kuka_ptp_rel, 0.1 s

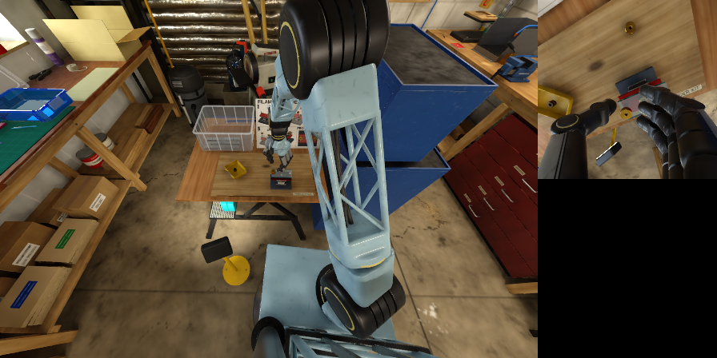R joints -35 32 -15 112 13 37 125, 618 235 153, 0 0 -100, -39 -92 0, 36, tips 0 -31 176, 30 28 178, 0 29 178, -30 28 178. Torso joints 480. Camera 11 211 870, 57 6 -82, 11 -99 0

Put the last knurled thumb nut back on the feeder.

PTP_REL {A1 2.62, A2 0.73, A3 2.22, A4 -1.12, A5 -1.99, A6 -0.33, A7 -8.34}
GRIP(36.4)
